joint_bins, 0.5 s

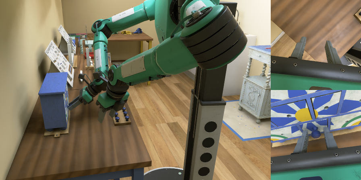R joints 69 16 -124 96 1 -70 -61, 590 -31 72, 80 8 -59, 10 -100 0, 36. L joints 84 80 -122 134 -130 40 20, 390 297 185, 29 -31 -90, -74 -68 0, 46. Torso joints 855. Base. Camera 343 1092 625, -7 -92 -39, -100 7 1

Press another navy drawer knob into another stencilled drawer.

128 129 128 134 127 123 128 84 128 128 128 128 128 128 128 107 128 128 128 128
